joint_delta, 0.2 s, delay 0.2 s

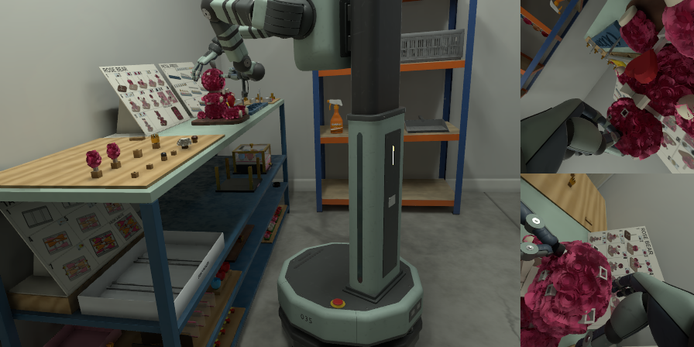R joints 97 -11 38 13 10 -59 -84, 693 16 968, 20 -4 -98, 22 98 0, 81, tips 12 -11 103, 18 89 104, 4 89 105, -11 90 102. L joints 108 3 34 108 -27 86 -150, 578 16 976, 90 44 1, -44 90 0, 0, tips 13 -34 103, 14 -46 104, 5 -37 54, -8 -36 48. Torso joints 707. Base. Camera -676 1108 1026, 67 -68 -28, -72 -69 -7

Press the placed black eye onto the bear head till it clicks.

R495498488491480494520500t500501501i500500500m500500500r500500500 L574427369517436453598510t500512501i499490501m500500506r500501506 B500500500
